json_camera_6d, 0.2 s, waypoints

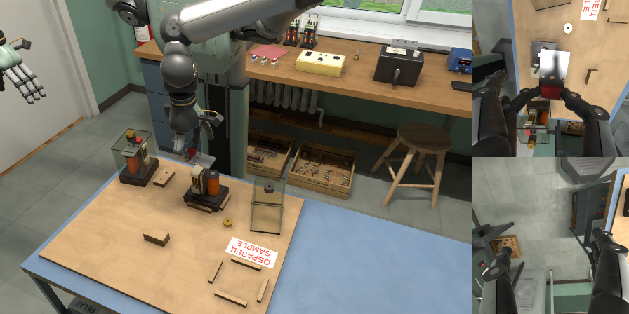R -668 -203 1003, 0 77 64, 92 25 -30, 126, tips 0 -75 145, 23 74 147, 0 74 147, -23 74 147. L -120 -17 862, 1 74 68, -38 63 -68, 25, tips 0 23 144, 23 -78 145, 0 -20 146, -23 -78 145. Base. Camera 755, 0 -77 -64
{"right": {"position": [-0.668, -0.203, 1.003], "rotation": [0.385, -0.592, 0.708, 0.923, 0.245, -0.297], "gripper": 0.126, "thumb": [0.000, -0.075, 0.145], "index": [0.023, 0.074, 0.147], "middle": [0.000, 0.074, 0.147], "ring": [-0.023, 0.074, 0.147]}, "left": {"position": [-0.120, -0.017, 0.862], "rotation": [0.926, 0.246, -0.287, -0.378, 0.629, -0.679], "gripper": 0.025, "thumb": [0.000, 0.023, 0.144], "index": [0.023, -0.078, 0.145], "middle": [0.000, -0.020, 0.146], "ring": [-0.023, -0.078, 0.145]}, "base": [0.000, 0.000, 0.000]}

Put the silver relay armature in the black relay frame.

{"right": {"position": [-0.668, -0.203, 1.003], "rotation": [0.385, -0.591, 0.709, 0.923, 0.246, -0.296], "gripper": 0.126, "thumb": [0.000, -0.075, 0.145], "index": [0.023, 0.074, 0.147], "middle": [0.000, 0.074, 0.147], "ring": [-0.023, 0.074, 0.147]}, "left": {"position": [-0.116, -0.026, 0.872], "rotation": [0.926, 0.243, -0.289, -0.378, 0.622, -0.686], "gripper": 0.012, "thumb": [0.000, 0.002, 0.135], "index": [0.023, -0.078, 0.145], "middle": [0.000, 0.011, 0.131], "ring": [-0.023, -0.077, 0.145]}, "base": [0.000, -0.001, 0.000]}
